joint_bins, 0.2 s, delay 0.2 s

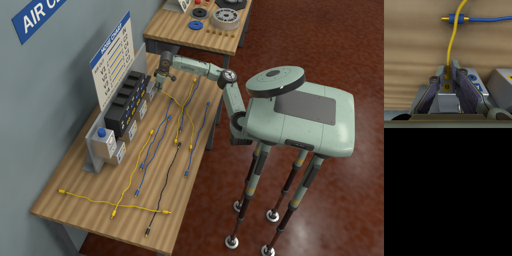R joints 70 98 -77 82 94 -92 12, 776 -278 56, 21 0 -98, -2 100 0, 14. Torso joints 579. Base. Camera 216 1169 1528, 15 -63 -76, -96 -28 4

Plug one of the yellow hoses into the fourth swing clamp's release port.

128 128 128 127 128 127 127 51 128 128 128 128
